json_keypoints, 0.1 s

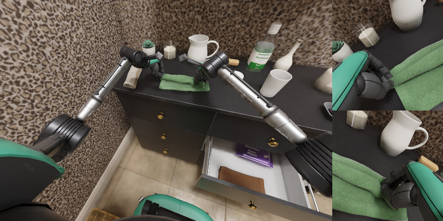R 660 57 879, 15 21 -97, 99 0 15, 0, tips 17 52 119, 22 56 125, 4 57 125, -12 51 122, -27 54 109. L 662 239 878, 15 -20 -97, -99 2 -16, 0, tips 16 -44 122, 18 -59 126, 4 -56 126, -13 -49 122, -28 -52 109. Base. Head 18 42. Camera 143 26 1265, 60 23 -77, 31 -95 -5
{"right": {"points": [642.2, 31.9, 994.7, 649.9, 56.6, 877.1, 669.7, 56.6, 880.1], "thumb": [17.0, 51.7, 118.9], "index": [22.4, 56.5, 125.0], "middle": [4.0, 56.7, 124.9], "ring": [-12.1, 51.3, 121.9], "little": [-27.3, 54.0, 109.1]}, "left": {"points": [643.4, 263.2, 994.0, 651.8, 239.1, 876.3, 671.5, 238.7, 879.5], "thumb": [15.6, -43.6, 122.5], "index": [18.0, -59.3, 126.4], "middle": [4.2, -56.1, 126.1], "ring": [-12.9, -49.5, 122.0], "little": [-28.0, -51.6, 109.0]}, "base": [0.0, 0.0, 0.000], "head": [0.314, 0.732]}

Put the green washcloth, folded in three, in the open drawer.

{"right": {"points": [644.7, 31.9, 992.4, 652.3, 56.3, 874.7, 672.2, 56.3, 877.7], "thumb": [18.3, 65.5, 111.2], "index": [20.2, 41.5, 118.6], "middle": [4.6, 49.2, 121.4], "ring": [-12.2, 51.5, 122.0]}, "left": {"points": [645.5, 263.7, 991.6, 653.8, 239.8, 873.9, 673.7, 239.4, 877.1], "thumb": [18.3, -68.9, 109.6], "index": [19.5, -38.6, 118.1], "middle": [4.1, -45.5, 121.2]}, "base": [0.0, 0.1, 0.000]}
